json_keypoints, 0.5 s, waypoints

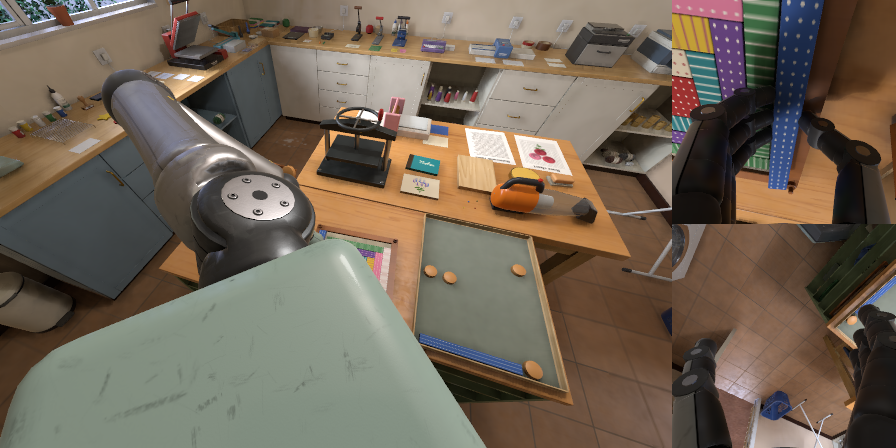R 390 -357 443, 0 0 -100, 0 100 0, 126, tips 0 -75 145, 23 74 147, 0 74 147, -23 74 147. L 194 452 41, 14 0 -99, -78 62 -11, 21, tips 0 22 145, 23 -16 147, 0 -16 146, -23 -17 147. Base. Head 64 52. Camera 85 68 727, 27 55 -79, 90 -44 0
{"right": {"points": [390.6, -357.4, 562.7, 390.3, -430.4, 442.6, 390.3, -284.3, 442.7], "thumb": [0.0, -75.3, 145.1], "index": [23.0, 73.6, 146.7], "middle": [0.0, 73.6, 146.7], "ring": [-23.0, 73.6, 146.7]}, "left": {"points": [177.6, 452.2, 159.3, 178.5, 464.4, 38.2, 210.4, 439.2, 42.8], "thumb": [0.0, 22.2, 145.3], "index": [23.0, -15.6, 147.0], "middle": [0.0, -16.4, 146.5], "ring": [-23.0, -16.7, 147.1]}, "base": [0.0, 0.0, 0.000], "head": [1.113, 0.906]}

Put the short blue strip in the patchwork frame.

{"right": {"points": [389.9, -357.7, 562.7, 389.7, -430.6, 442.7, 389.8, -284.5, 442.8]}, "left": {"points": [163.6, 448.8, 154.5, 176.1, 451.9, 34.5, 196.3, 435.5, 39.0], "thumb": [0.0, 11.0, 141.7], "index": [23.0, -10.2, 145.4], "middle": [0.0, -12.4, 145.2], "ring": [-23.0, -10.4, 145.1]}, "base": [0.1, -0.1, 0.000], "head": [1.112, 0.906]}
